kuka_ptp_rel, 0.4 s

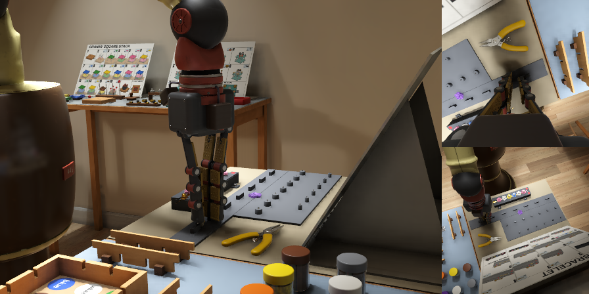R joints 32 29 37 81 0 33 10, 538 -311 33, 0 0 -100, -66 -75 0, 15. Torso joints 255. Camera 636 -1063 287, -9 97 -21, 100 9 -2

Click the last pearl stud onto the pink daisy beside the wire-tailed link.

PTP_REL {A1 -0.10, A2 -0.86, A3 0.54, A4 1.10, A5 -0.01, A6 -0.76, A7 0.10}
